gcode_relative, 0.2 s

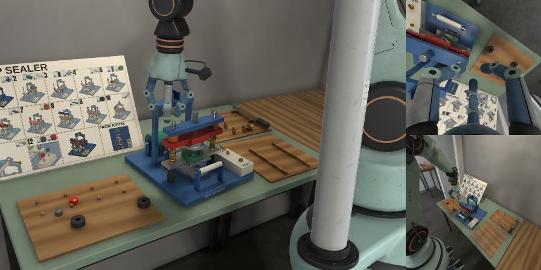R 376 201 228, 0 -1 -100, 5 100 0, 30, tips 0 -24 144, 20 12 144, -19 11 144. Base. Camera -325 650 571, 71 -57 -43, -60 -80 7

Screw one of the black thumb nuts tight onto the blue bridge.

G91 G1 X-4.9 Y20.2 Z-11.9 A0.3 B-0.2 C7.2 S45.6
